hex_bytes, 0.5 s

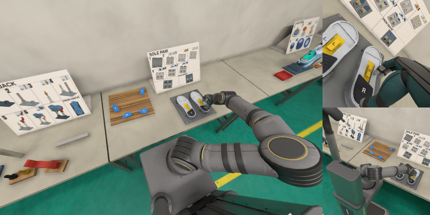R 301 578 438, 8 100 0, -12 1 99, 55, tips 12 6 104, 17 74 105, 3 74 105. Base. Head -23 54. Camera 643, 0 81 58, 100 0 0

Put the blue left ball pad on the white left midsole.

BF89C17677F287C7E63728077C78018018318017FF828800800800800800800
